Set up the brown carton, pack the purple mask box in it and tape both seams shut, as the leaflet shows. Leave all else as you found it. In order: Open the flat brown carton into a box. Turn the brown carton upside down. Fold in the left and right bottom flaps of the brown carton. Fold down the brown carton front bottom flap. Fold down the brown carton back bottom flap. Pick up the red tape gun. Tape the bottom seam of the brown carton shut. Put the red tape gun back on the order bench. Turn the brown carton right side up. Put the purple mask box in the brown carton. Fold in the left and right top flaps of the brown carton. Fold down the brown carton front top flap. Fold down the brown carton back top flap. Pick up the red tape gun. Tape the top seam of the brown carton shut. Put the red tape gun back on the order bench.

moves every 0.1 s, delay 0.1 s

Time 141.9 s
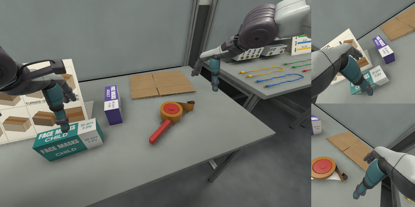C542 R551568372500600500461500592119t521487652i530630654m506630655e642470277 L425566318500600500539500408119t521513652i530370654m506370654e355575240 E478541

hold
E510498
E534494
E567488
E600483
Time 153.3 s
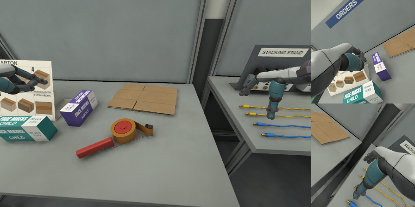C539 R594571346499600502486498599119t521486652i530630654m506630655e650473226 L383559338501595531503531405000t545404618i540369653m508450581e326519196 E500538

R469504525503484503500 L520505531497499499500
R469504525503484503500 L521505531497498499500
R469505526503485503500 L521507532496498499500
R470506527503485503500 L521507532496499499500e514539557
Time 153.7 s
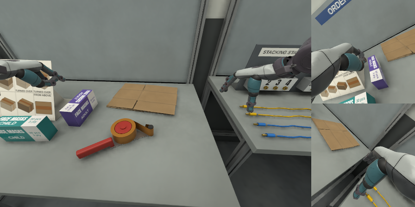C539 R581573357496600504464495593119t521486652i530630654m506630655e649478241 L392561351503597525505525403000t545404618i539369653m508450581e325540221 E500538

R470506527503485503500 L521507532496499499500
R470505526503484503500 L521505532496499500500
R470504526503484503500 L521505531496499499500
R470505526503485503500 L520506531497499499500
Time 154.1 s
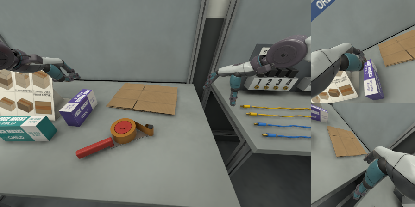C539 R567574368492600505444491583119t521486652i530630654m506630655e648485255 L401564364504598518507518402000t545404618i539369653m508450581e332555244 E500538

R469504526503485503500 L520507531497499499500
R468504526503484503500 L520507531496499499500
R469505526503484503500 L520506531496499499500e523508538
R469506526502485503500 L521507531496499499500
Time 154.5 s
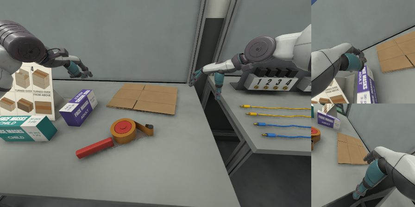C539 R554576379488599506428487568119t521486652i530630654m506630655e644496270 L409567378506599512509512401000t545404618i539369653m508450581e341562262 E500538

R469505525502485503500 L520507531497498499500
R468505525503485503500 L515514526498499499500
R468505526503485502500 L507523519
R468505526503485502500 L503529515
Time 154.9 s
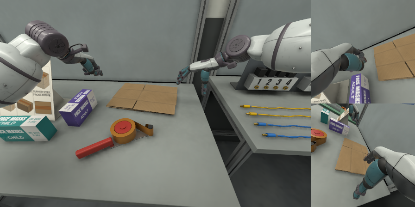C539 R541578389484598506415483549119t521486652i530630654m506630655e636506285 L417570390508599506510506401000t545404618i539369653m508450581e351565276 E500538

R468504526503485502500e471530535 L501530514e503508499
R469506526502485503500 L503531513
R470507527502485503500 L503531513
R476516520502490501500 L503532513
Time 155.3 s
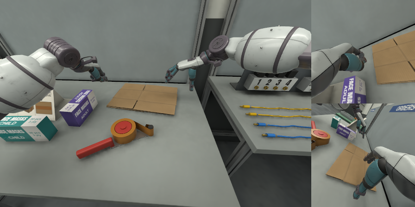C539 R527581401480598505406479528119t521486652i530630654m506630655e624519301 L418583396508599506510506401000t545404618i539369653m508450581e354569278 E500538

R486526509501496500500 L502532514
R493533502 L504531513
R496534500 L504529512
R497525500 L502521509
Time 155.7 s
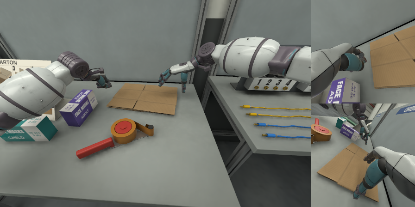C539 R520590406478598504404478519119t521486652i530630654m506630654e615527308 L420597402508599506510506401000t545404618i539369653m508450581e357575279 E500538

R498511500 L501510504
hold
hold
hold
